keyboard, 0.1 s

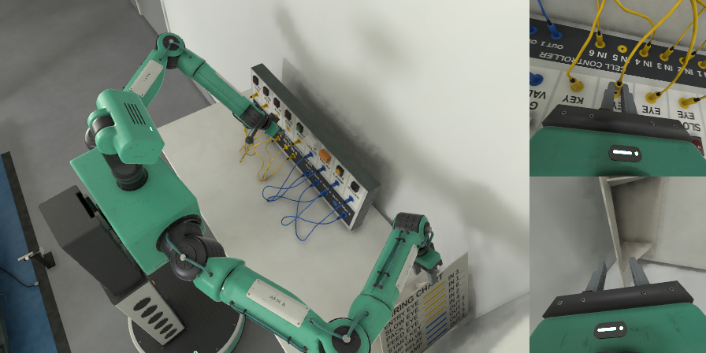R 473 1033 365, 41 85 -32, -47 50 73, 44. L 70 1133 1016, 54 77 34, -54 0 84, 13. Base. Camera 2127, 0 82 57, 100 0 0

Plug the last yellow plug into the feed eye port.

L> d2 w1 x13
